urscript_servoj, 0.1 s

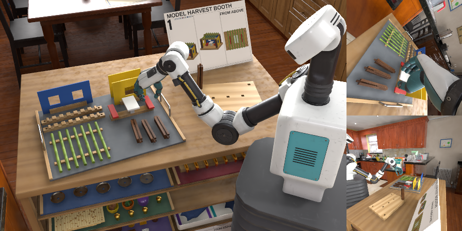R joints 42 -4 102 5 -105 -34, 576 -197 178, 13 -22 -97, 84 55 -1, 34, tips 15 23 124, 21 71 126, 4 72 125, -13 72 122, -28 74 110. Torso joints 355. Base. Camera 25 871 1076, 30 -71 -64, -93 -38 -2
servoj([0.7417, -0.0735, 1.7887, 0.0796, -1.8304, -0.5920])
rq_move(165)
set_thumb([0.015, 0.023, 0.124])
set_index([0.021, 0.071, 0.126])
set_middle([0.004, 0.072, 0.125])
set_ring([-0.013, 0.072, 0.122])
set_little([-0.028, 0.074, 0.110])
set_torso([0.355])
set_base([0.000, 0.000, 0.0000])

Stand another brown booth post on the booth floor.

servoj([0.7404, -0.0720, 1.7907, 0.0824, -1.8297, -0.5909])
set_thumb([0.015, 0.022, 0.124])
set_index([0.021, 0.070, 0.125])
set_little([-0.027, 0.075, 0.110])
set_base([0.000, 0.000, 0.0595])
